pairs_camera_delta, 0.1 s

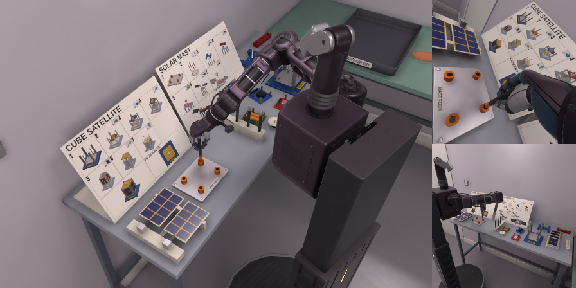R -54 7 1387, 0 70 71, -99 8 -8, 3, tips 13 31 105, 20 50 106, 5 44 105, -8 35 49, -18 34 44. Base. Camera 1099, 0 -70 -71

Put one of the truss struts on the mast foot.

position x=+1 y=+2 z=+10 rotation rx=-0.9 ry=+0.0 rz=+0.0 grip=-3 thumb thumb_x=+0 thumb_y=+6 thumb_z=-2 index index_x=-1 index_y=-5 index_z=-2 middle middle_x=+0 middle_y=-1 middle_z=-1 ring ring_x=+0 ring_y=+1 ring_z=-1 little little_x=-1 little_y=+0 little_z=-1 | base forward=+0 left=+0 turn_left=+0.0
